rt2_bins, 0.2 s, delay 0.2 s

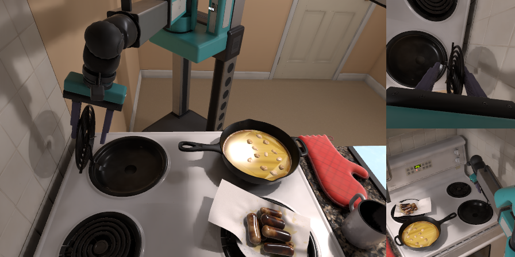R 789 374 155, 27 -17 -95, 67 -67 31, 60. Camera 969 859 620, -58 -45 -68, -65 76 6

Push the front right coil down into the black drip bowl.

0 111 144 117 128 128 128 136
